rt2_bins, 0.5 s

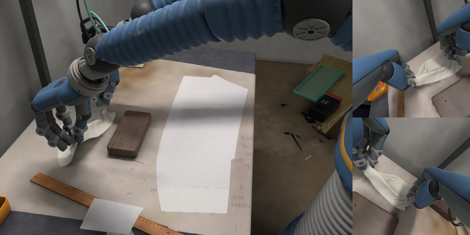R 953 8 866, 2 2 -100, 100 9 2, 0, tips 25 67 197, 37 85 200, 7 83 199, -22 85 194. L 949 228 897, 1 -4 -100, -100 9 -2, 0, tips 26 -63 199, 37 -86 201, 7 -82 199, -22 -81 194. Camera 532 898 1497, 16 -79 -60, -98 -19 0

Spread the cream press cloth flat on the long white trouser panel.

0 128 138 130 128 128 128 190 128 100 130 128 151 130 128 151 129 128 152 129 128 128 148 128 128 128 255 128 128 128 128 128 128 128 128 128 128 128 128
